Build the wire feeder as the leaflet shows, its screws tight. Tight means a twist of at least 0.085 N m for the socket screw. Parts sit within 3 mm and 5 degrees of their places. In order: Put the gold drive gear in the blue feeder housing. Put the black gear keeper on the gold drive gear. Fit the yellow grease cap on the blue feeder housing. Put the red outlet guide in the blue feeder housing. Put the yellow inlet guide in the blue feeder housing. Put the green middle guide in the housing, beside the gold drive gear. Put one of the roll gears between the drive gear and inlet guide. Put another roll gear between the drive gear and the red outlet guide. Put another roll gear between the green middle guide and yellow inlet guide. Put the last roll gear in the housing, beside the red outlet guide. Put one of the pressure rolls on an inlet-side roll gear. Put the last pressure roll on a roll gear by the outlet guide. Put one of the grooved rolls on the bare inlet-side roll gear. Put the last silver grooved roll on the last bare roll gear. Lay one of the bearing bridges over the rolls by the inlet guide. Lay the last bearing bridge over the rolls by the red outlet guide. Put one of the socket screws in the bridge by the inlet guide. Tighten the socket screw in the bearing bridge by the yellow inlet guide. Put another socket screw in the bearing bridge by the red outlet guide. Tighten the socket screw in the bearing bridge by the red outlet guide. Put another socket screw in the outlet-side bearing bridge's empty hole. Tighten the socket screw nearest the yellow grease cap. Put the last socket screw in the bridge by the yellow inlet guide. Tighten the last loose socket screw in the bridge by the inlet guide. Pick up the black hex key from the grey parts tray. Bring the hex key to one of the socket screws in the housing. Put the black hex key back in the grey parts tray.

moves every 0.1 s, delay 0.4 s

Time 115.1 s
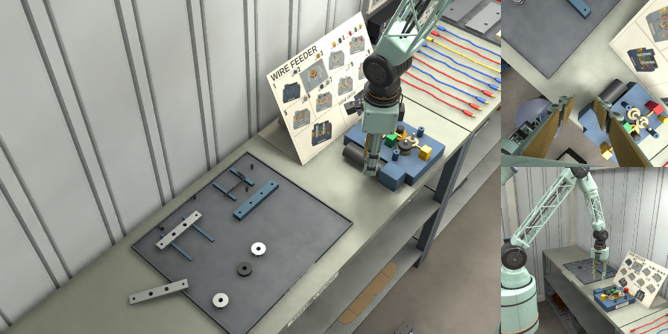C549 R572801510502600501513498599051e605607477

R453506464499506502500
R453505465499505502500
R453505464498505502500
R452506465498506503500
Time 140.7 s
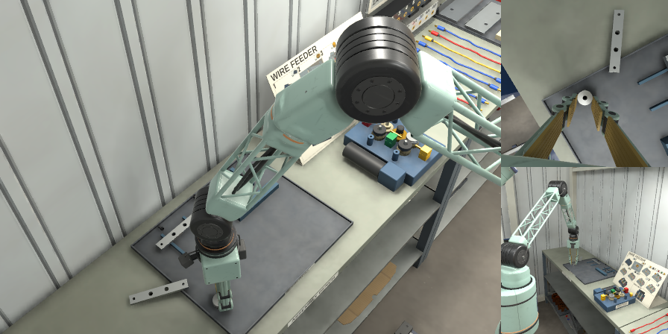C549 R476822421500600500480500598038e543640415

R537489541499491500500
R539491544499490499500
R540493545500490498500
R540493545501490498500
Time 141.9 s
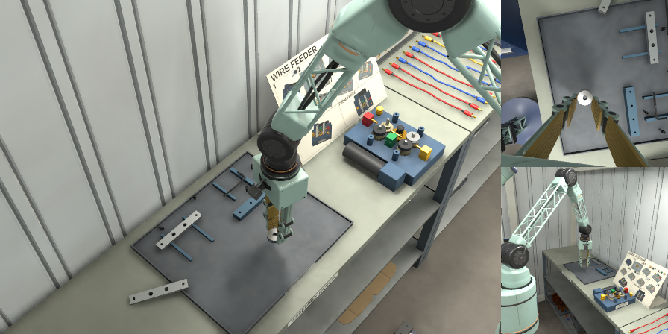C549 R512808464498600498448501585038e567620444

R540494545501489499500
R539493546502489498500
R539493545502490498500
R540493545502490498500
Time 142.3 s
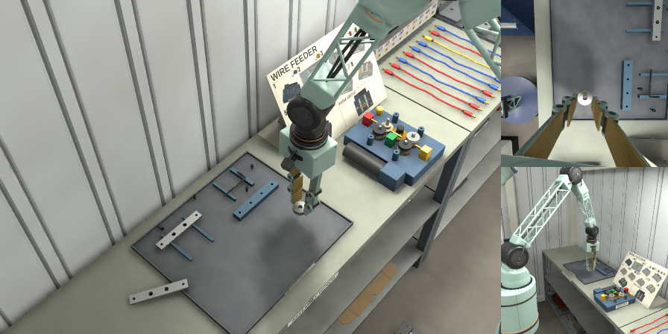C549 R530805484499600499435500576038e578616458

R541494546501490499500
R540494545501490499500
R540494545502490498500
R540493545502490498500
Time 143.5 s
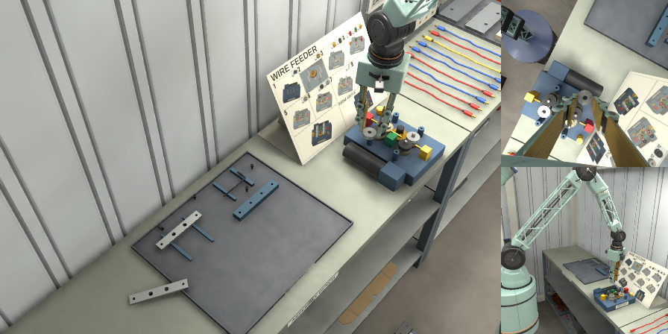C549 R581796544499600498407500538038e617612493

R505512507
R500507502502500499500
hold
hold
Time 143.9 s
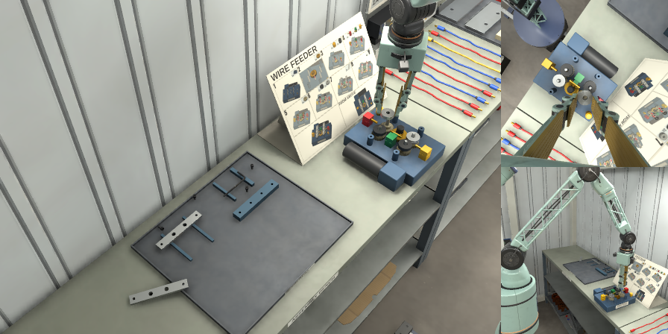C549 R594794559499600499403499526038e627614501

hold
hold
R500503500
R500506500
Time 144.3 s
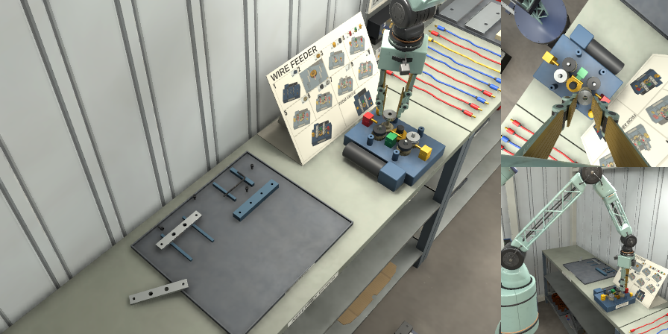C549 R597799562500600500403500524038e626616503

R499507500
R499507499
R500509500
R500511500
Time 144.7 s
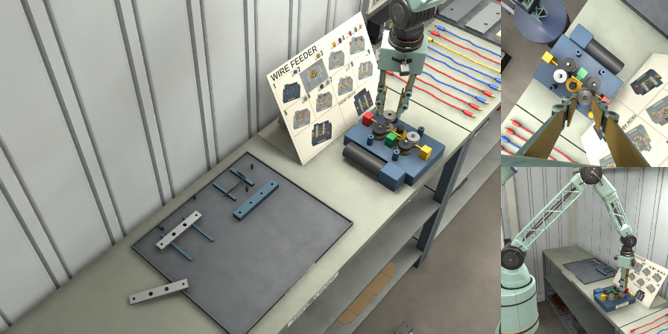C549 R597800562500600500403500525038e626616503

R500509500
R500506500
R500503500
hold
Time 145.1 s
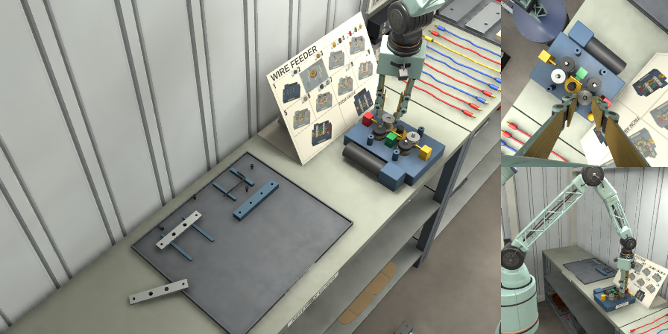C549 R596804561500600500403500525038e625618505

hold
R500500500
hold
R500500500500500500510
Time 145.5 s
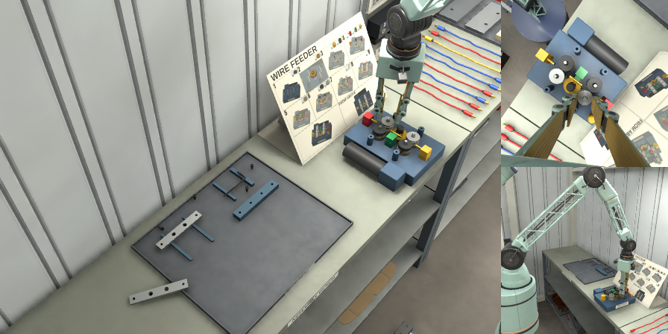C549 R596806561500600500403500525038e624620507

R500500500500500500505
hold
hold
hold
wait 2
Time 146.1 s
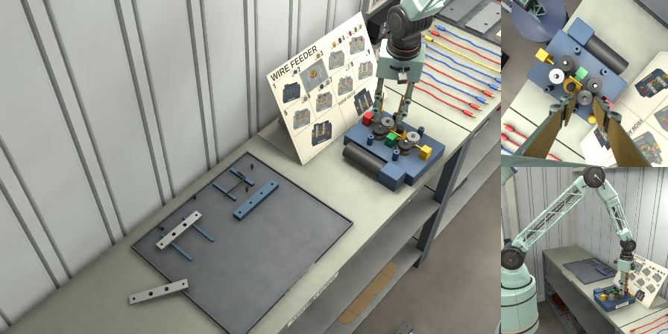C549 R596806561500600500403500525048e624620507

hold
R500489499
R497479498500500500493
R484479490500501500500
R468487483500503500500
R456495476500504500500
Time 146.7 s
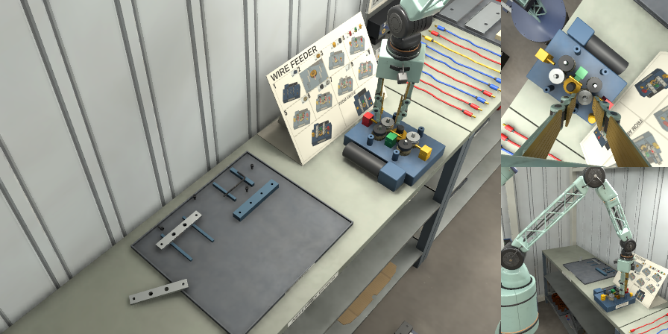C549 R596806561500600500403500525043e624620507

R450500473499504500500
R448504472499504500500
R449505472499505500500
R449504471499505501500
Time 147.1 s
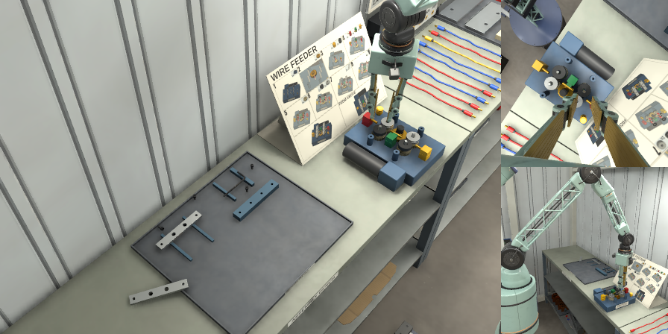C549 R587798556500600501404500528036e622615500

R449504472499504502500
R449504472500504502500
R449504472500505502500
R448504472499505502500
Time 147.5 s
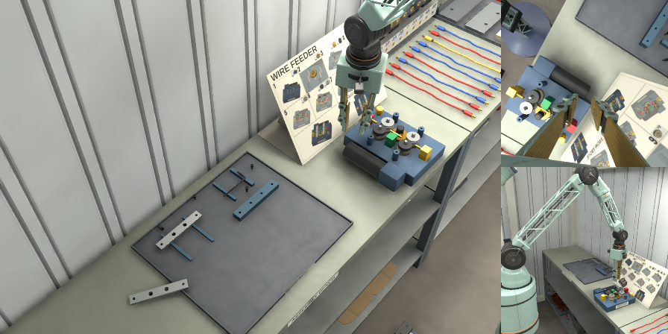C549 R565799543502600500406501534036e607617492

R449505472499504502500
R449505472499504502500
R449504472499505502500
R449504472499505502500
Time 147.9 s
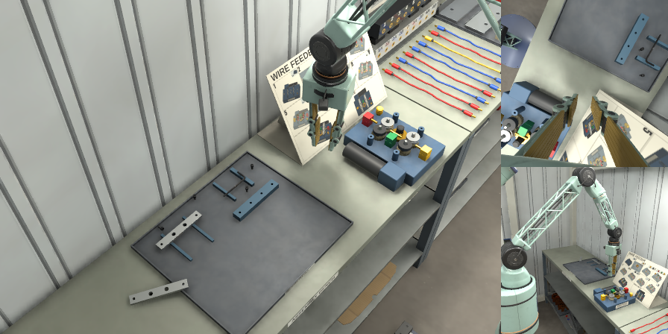C549 R545801532501600501408501540036e593620484

R448504472500504502500
R448504472500504502500
R449505472499505502500
R449505473499505502500
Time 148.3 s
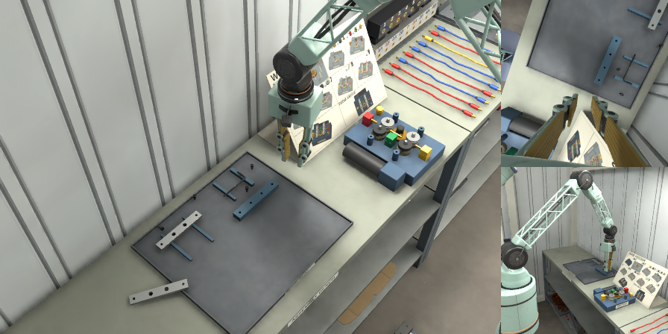C549 R520803517501600500412501548036e580625475

R448504472500504502500
R448504472500504502500
R449504472500504502500
R449505473499505502500
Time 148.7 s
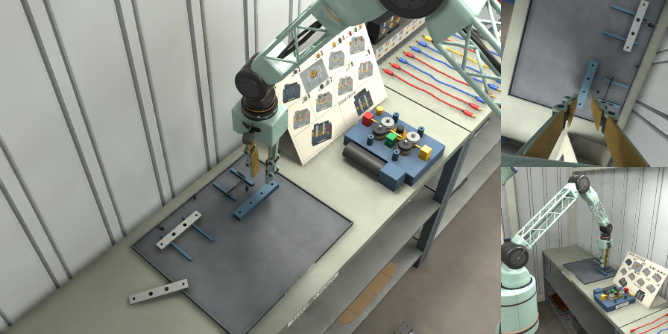C549 R498805505501600500416501554036e567631466

R449505472499505502500
R449505473500504502500
R450504473500504502500
R454505476500504502500
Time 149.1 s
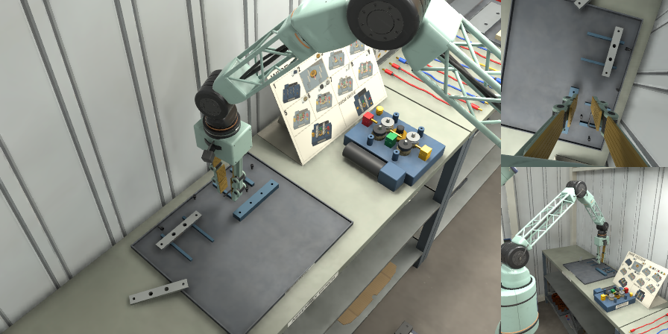C549 R476806492502600500420501560036e555640457

R460507479500504503500
R473512486
R486515494
R495513499
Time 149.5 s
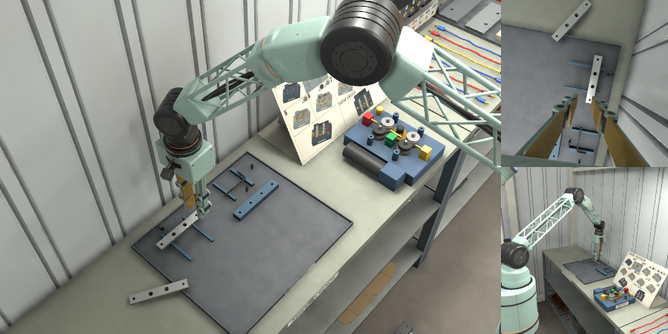C549 R454808479502600500424502565036e544652449

R499508500
hold
hold
hold
